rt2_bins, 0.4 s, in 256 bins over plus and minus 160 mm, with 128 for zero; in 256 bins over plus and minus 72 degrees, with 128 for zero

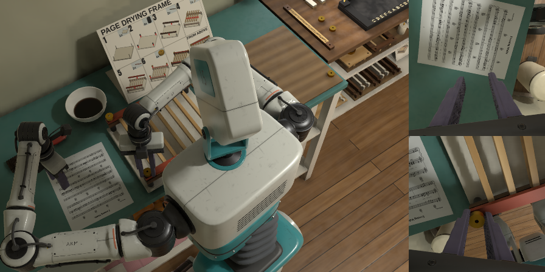R 332 90 104, -11 9 -99, -60 -80 0, 25. L 454 323 168, 0 0 -100, -99 -15 0, 42. Base. Camera -356 416 1438, 42 -35 -84, -66 -75 -2

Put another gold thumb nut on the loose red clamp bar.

0 128 128 128 128 128 128 171 128 128 128 128 128 128 171 128 128 128
